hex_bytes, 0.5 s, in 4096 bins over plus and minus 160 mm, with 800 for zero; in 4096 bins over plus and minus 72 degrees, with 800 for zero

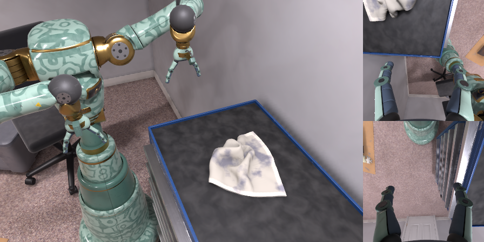R -257 506 488, 0 100 0, 94 0 35, 83, tips 0 -50 96, 0 49 97. L -2 432 691, 0 100 0, -94 0 -35, 83, tips 0 50 96, 0 -49 97. Camera 1646, -1 66 75, 100 2 0

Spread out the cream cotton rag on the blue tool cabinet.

7F87FCA69800800800000800800800800800800807803A71800800800000800800800800800800
